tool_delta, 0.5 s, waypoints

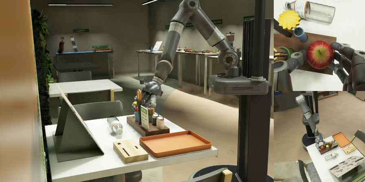R 17 408 1592, -49 84 -24, -44 0 90, 68, tips 0 -45 176, 30 38 178, 0 46 178, -30 35 177. Base. Camera 1214, -1 18 98, 100 3 0

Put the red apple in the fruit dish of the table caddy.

R500500500500500500507t500496500i500504500m500504500r500504500 B499500500
